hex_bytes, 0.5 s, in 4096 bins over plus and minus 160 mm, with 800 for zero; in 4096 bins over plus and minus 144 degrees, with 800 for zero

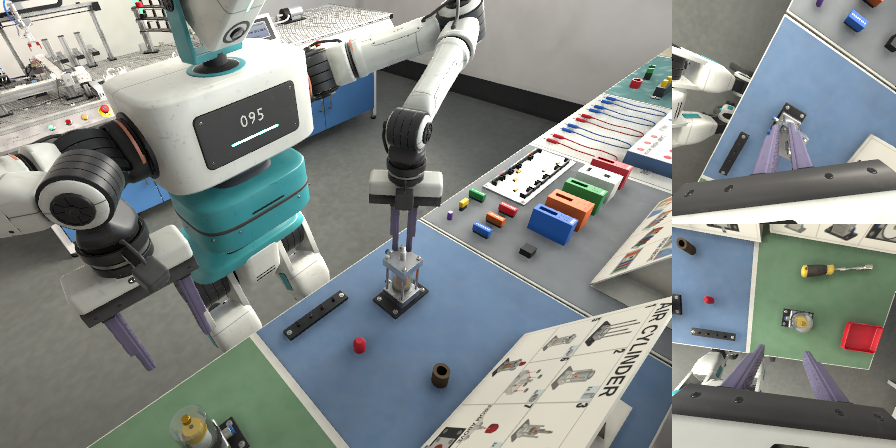R -256 451 298, 0 100 0, -76 0 -65, 71. L 100 549 574, 1 100 0, 98 -1 -18, 16. Base. Camera 684, -4 65 76, 100 7 0

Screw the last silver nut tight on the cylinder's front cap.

8008008008008008007118027FE8048008054B7DF9800800800
